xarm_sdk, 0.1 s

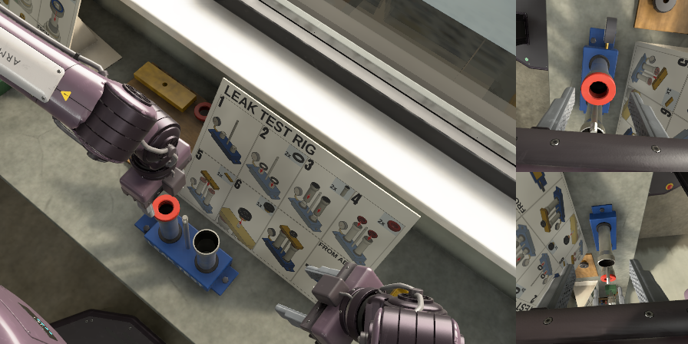R 398 -282 267, 1 59 -81, -100 2 0, 64. L 401 0 207, 0 -1 -100, 100 3 0, 64. Base. Camera 196 -275 970, 40 21 -89, 61 -79 10
right.set_servo_cartesian([397.9, -281.8, 266.6, -180.0, 36.1, -91.0])
right.set_gripper_position(494)
left.set_servo_cartesian([400.6, -0.4, 206.8, 179.7, 0.4, 92.0])
left.set_gripper_position(492)
base.move(0.0, 0.0, 0.0)

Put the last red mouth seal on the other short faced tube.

right.set_servo_cartesian([398.1, -281.6, 266.4, -180.0, 36.1, -91.0])
left.set_servo_cartesian([420.0, 21.7, 215.8, 179.6, 1.7, 98.4])
base.move(0.0, -0.1, 0.0)
